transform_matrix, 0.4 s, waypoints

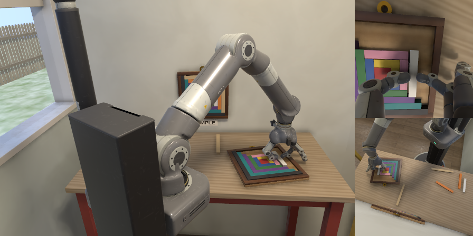R 689 -97 882, 13 7 -99, 74 -67 5, 12, tips 0 -20 158, 30 110 169, 0 15 160, -30 105 171. Base. Camera -383 -481 1573, 66 63 -40, 67 -74 -6
matrix: 0.662 0.737 0.132 0.689 0.736 -0.674 0.072 -0.097 0.142 0.050 -0.989 0.882; gripper: 0.012; thumb: 0.000 -0.020 0.158; index: 0.030 0.110 0.169; middle: 0.000 0.015 0.160; ring: -0.030 0.105 0.171
base: 0.000 0.000 0.000

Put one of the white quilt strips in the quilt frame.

matrix: 0.654 0.745 0.133 0.683 0.743 -0.666 0.073 -0.097 0.143 0.051 -0.988 0.882; gripper: 0.000; thumb: 0.000 -0.018 0.157; index: 0.030 0.115 0.164; middle: 0.000 0.011 0.159
base: 0.001 0.000 0.001
